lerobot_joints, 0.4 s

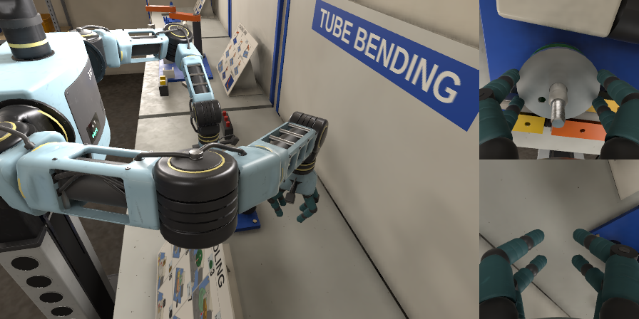R joints 96 33 -107 82 -83 77 79, 539 -160 162, 0 0 -100, -86 52 0, 32, tips 18 -24 131, 19 24 131, -19 24 131, -19 -24 131. L joints 86 36 -110 116 -104 71 3, 373 93 79, 0 0 -100, 18 -98 0, 86, tips 19 50 131, 19 -52 131, -19 -52 132, -19 51 132. Torso joints 741. Base. Camera 315 -601 685, 16 77 -62, 98 -20 2
{"right_j1.pos": 96.4, "right_j2.pos": 32.6, "right_j3.pos": -107.2, "right_j4.pos": 81.8, "right_j5.pos": -82.5, "right_j6.pos": 77.0, "right_j7.pos": 78.7, "right_grip.pos": 29, "right_thumb_x.pos": 18.3, "right_thumb_y.pos": -24.5, "right_thumb_z.pos": 130.7, "right_index_x.pos": 18.6, "right_index_y.pos": 23.7, "right_index_z.pos": 131.0, "right_middle_x.pos": -18.6, "right_middle_y.pos": 24.2, "right_middle_z.pos": 131.1, "right_ring_x.pos": -18.6, "right_ring_y.pos": -24.0, "right_ring_z.pos": 131.2, "left_j1.pos": 86.1, "left_j2.pos": 35.8, "left_j3.pos": -110.1, "left_j4.pos": 116.2, "left_j5.pos": -103.7, "left_j6.pos": 71.4, "left_j7.pos": 3.4, "left_grip.pos": 77, "left_thumb_x.pos": 19.0, "left_thumb_y.pos": 50.2, "left_thumb_z.pos": 131.0, "left_index_x.pos": 18.6, "left_index_y.pos": -52.2, "left_index_z.pos": 131.5, "left_middle_x.pos": -18.6, "left_middle_y.pos": -52.3, "left_middle_z.pos": 131.7, "left_ring_x.pos": -18.6, "left_ring_y.pos": 50.6, "left_ring_z.pos": 131.6, "t1.pos": 740.6, "forward.pos": 0.0, "left.pos": 0.0, "turn_left.pos": 0.0}

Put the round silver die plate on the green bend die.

{"right_j1.pos": 96.4, "right_j2.pos": 32.6, "right_j3.pos": -107.2, "right_j4.pos": 81.8, "right_j5.pos": -82.5, "right_j6.pos": 77.0, "right_j7.pos": 78.7, "right_grip.pos": 29, "right_thumb_x.pos": 17.9, "right_thumb_y.pos": -24.2, "right_thumb_z.pos": 130.5, "right_index_x.pos": 18.6, "right_index_y.pos": 23.6, "right_index_z.pos": 131.0, "right_middle_x.pos": -18.6, "right_middle_y.pos": 24.1, "right_middle_z.pos": 131.2, "right_ring_x.pos": -18.6, "right_ring_y.pos": -23.9, "right_ring_z.pos": 131.2, "left_j1.pos": 87.8, "left_j2.pos": 37.1, "left_j3.pos": -108.9, "left_j4.pos": 116.6, "left_j5.pos": -101.6, "left_j6.pos": 72.6, "left_j7.pos": 1.9, "left_grip.pos": 80, "left_thumb_x.pos": 19.1, "left_thumb_y.pos": 52.4, "left_thumb_z.pos": 131.0, "left_index_x.pos": 18.6, "left_index_y.pos": -54.5, "left_index_z.pos": 131.4, "left_middle_x.pos": -18.6, "left_middle_y.pos": -54.5, "left_middle_z.pos": 131.5, "left_ring_x.pos": -18.6, "left_ring_y.pos": 52.8, "left_ring_z.pos": 131.5, "t1.pos": 740.4, "forward.pos": -0.1, "left.pos": -0.1, "turn_left.pos": 0.0}
